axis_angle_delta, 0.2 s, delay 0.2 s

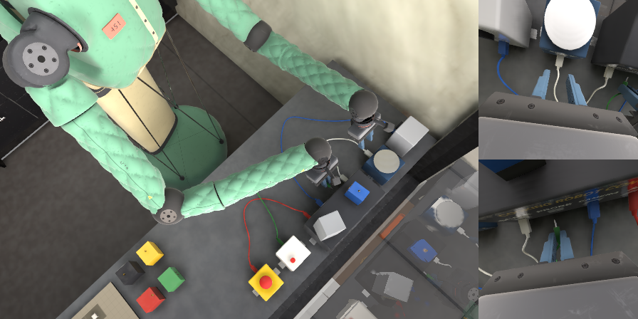R 855 -64 51, 32 -12 -94, -34 -94 0, 9. L 922 117 102, 31 -11 -94, -34 -94 0, 33. Base. Camera 825 -440 1336, -22 24 -95, 89 44 -9

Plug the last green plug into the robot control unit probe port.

right position: 0.8 -1.0 0.0; rotation: -0.19 -0.61 -0.77 0.7; gripper: 0.0
left position: 0.0 0.0 0.0
